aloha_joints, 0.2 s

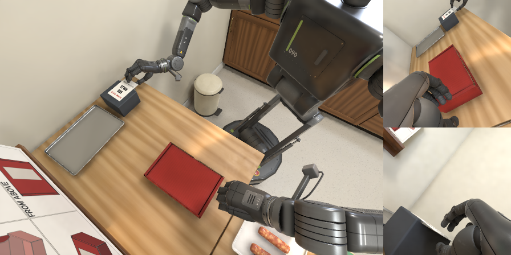R joints 71 61 -113 88 -61 -57 151, 606 -379 938, 88 0 -47, 47 0 88, 27, tips 15 27 124, 24 68 126, 6 69 125, -10 40 65, -21 39 59. L joints 72 58 -62 94 97 -69 -28, 501 255 1013, 0 0 -100, -52 85 0, 30, tips 15 -24 125, 21 -69 125, 4 -69 125, -12 -70 122, -27 -72 109. Torso joints 321. Base. Camera 638 251 1539, -22 -42 -88, -88 48 -1
[1.255, 1.018, -1.077, 1.635, 1.701, -1.203, -0.492, 0.31, 0.015, -0.024, 0.125, 0.021, -0.069, 0.125, 0.004, -0.069, 0.125, -0.012, -0.070, 0.122, -0.027, -0.072, 0.109, 1.247, 1.062, -1.965, 1.528, -1.070, -1.003, 2.627, 0.28, 0.015, 0.027, 0.124, 0.024, 0.068, 0.126, 0.006, 0.069, 0.125, -0.010, 0.040, 0.065, -0.021, 0.039, 0.059, 0.321, 0.000, 0.000, 0.000]

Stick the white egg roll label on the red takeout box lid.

[1.255, 1.019, -1.076, 1.637, 1.702, -1.203, -0.491, 0.31, 0.015, -0.024, 0.125, 0.021, -0.070, 0.125, 0.004, -0.068, 0.125, -0.012, -0.070, 0.122, -0.027, -0.071, 0.109, 1.249, 1.048, -1.959, 1.517, -1.060, -0.997, 2.620, 0.31, 0.015, 0.025, 0.125, 0.024, 0.069, 0.126, 0.006, 0.070, 0.125, -0.010, 0.040, 0.065, -0.021, 0.039, 0.059, 0.321, 0.000, 0.000, 0.000]
